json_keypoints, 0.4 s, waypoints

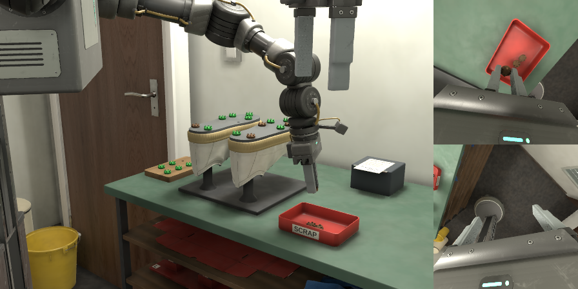R 437 -409 440, 0 0 -100, 0 -100 0, 110. L 614 101 102, 16 -6 -98, -50 -87 -3, 21. Camera 245 -949 508, 13 96 -26, 99 -13 -2
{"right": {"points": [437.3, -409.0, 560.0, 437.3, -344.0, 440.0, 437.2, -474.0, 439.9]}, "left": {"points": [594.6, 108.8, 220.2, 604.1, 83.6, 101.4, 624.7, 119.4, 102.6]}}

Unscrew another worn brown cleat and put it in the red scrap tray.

{"right": {"points": [437.0, -408.3, 560.3, 437.0, -343.2, 440.4, 436.9, -473.2, 440.3]}, "left": {"points": [596.9, 98.0, 191.2, 614.1, 80.7, 73.3, 624.1, 98.4, 73.9]}}
